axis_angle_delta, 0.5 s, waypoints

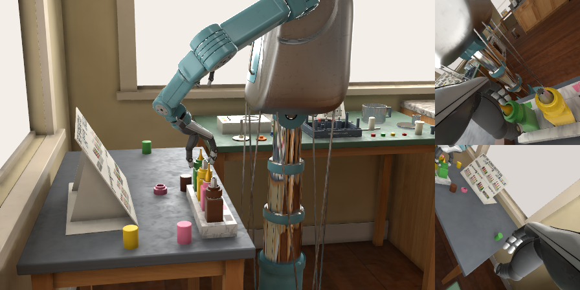R 299 -449 278, 0 0 -100, 87 50 0, 35, tips 16 22 124, 21 72 126, 4 72 125. L 287 180 126, 0 0 -100, 85 53 0, 53, tips 15 -13 124, 22 -81 125, 4 -80 125. Base. Camera 233 1664 588, 0 -96 -26, -100 -1 1

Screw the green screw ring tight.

right position: 0.0 0.0 0.0; rotation: -0.50 -0.45 -0.74 0.1; gripper: 3.5; thumb: 0.0 -0.1 0.0
left position: 0.1 -0.2 0.0; rotation: -0.01 0.00 1.00 52.2; gripper: 5.3; thumb: 0.0 0.0 0.0; index: 0.0 0.1 0.0; middle: 0.0 0.0 0.0
base: 0.0 0.0 0.0
